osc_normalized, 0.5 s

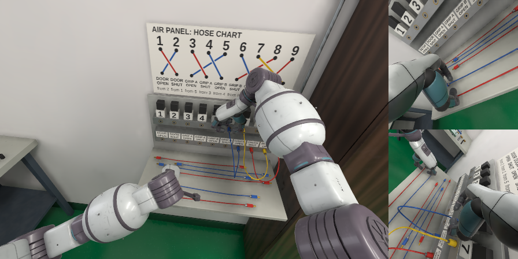R 866 30 236, 26 -12 -96, -26 95 -19, 13, tips 24 35 133, 26 82 135, 9 55 93. L 617 172 42, 1 19 -98, -87 -48 -10, 12, tips 24 -35 133, 26 -81 135, 9 -54 93. Base. Camera 276 -102 708, 70 35 -63, 48 -88 4

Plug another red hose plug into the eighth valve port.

[-0.569, -0.207, 0.075, 0.000, 0.000, 0.000, 0.78, 0.000, 0.000, 0.000, 0.001, -0.008, 0.001, 0.000, 0.000, 0.000, 0.391, 0.164, -0.048, 0.000, 0.000, 0.000, 0.79, 0.000, 0.000, 0.000, 0.000, 0.000, 0.000, 0.000, 0.000, 0.000, 0.000, 0.000, 0.000]
